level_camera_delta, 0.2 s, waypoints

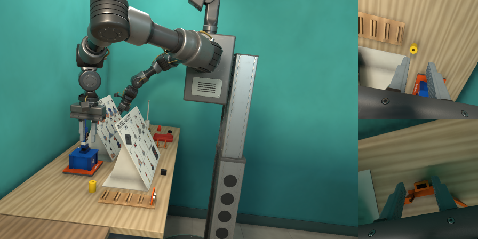R -383 456 1819, -42 91 1, 3 0 100, 44. L -295 317 927, 0 100 0, -100 0 4, 28. Base. Camera 546, 2 23 97, 99 -10 0

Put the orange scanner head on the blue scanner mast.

R501509498500500500500 L500500500 B500500500
